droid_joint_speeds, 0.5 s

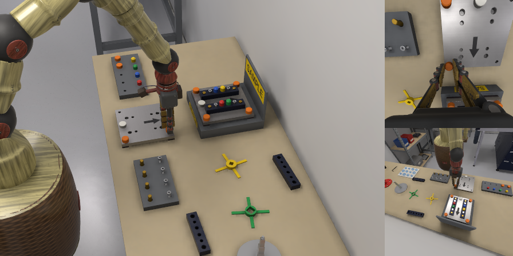R joints -24 26 32 95 0 27 24, 530 225 57, 1 1 -100, 0 100 1, 22. Torso joints 265. Base. Camera 308 -1055 1298, 17 70 -69, 97 -23 0

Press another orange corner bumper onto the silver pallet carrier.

[0.00, 0.07, 0.02, -0.04, 0.00, -0.04, 0.00, 1.00, 0.000, 0.000, 0.000, 0.000]
